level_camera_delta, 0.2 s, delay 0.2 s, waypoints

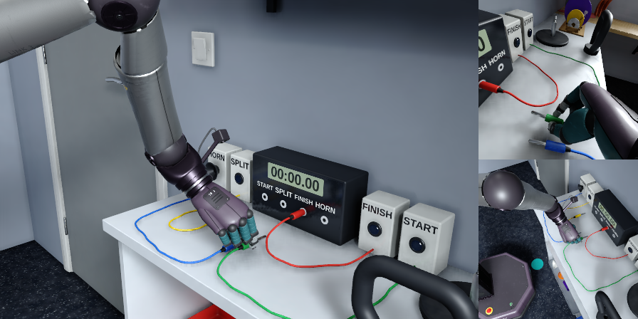R 17 440 820, 32 91 27, 65 0 -76, 2, tips 16 34 124, 16 58 126, 7 45 63, -10 43 56, -22 42 51. Camera 469, 0 32 95, 100 0 0

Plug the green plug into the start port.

R494492509499501499498t501508498i501492498m500500500r500499500l500500501
